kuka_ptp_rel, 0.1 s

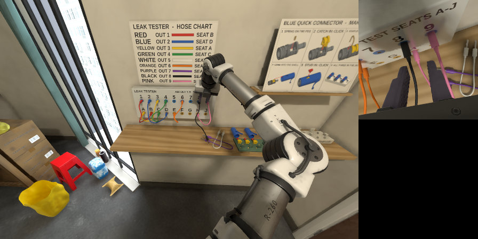R joints 60 105 -67 81 -92 87 37, 857 -172 1103, 51 -3 -86, -21 -98 -8, 27. Torso joints 552. Base. Camera 259 -5 1365, 84 -5 -54, -6 -100 0

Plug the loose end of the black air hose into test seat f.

PTP_REL {A1 4.29, A2 -1.28, A3 1.71, A4 4.68, A5 0.98, A6 0.02, A7 7.21}
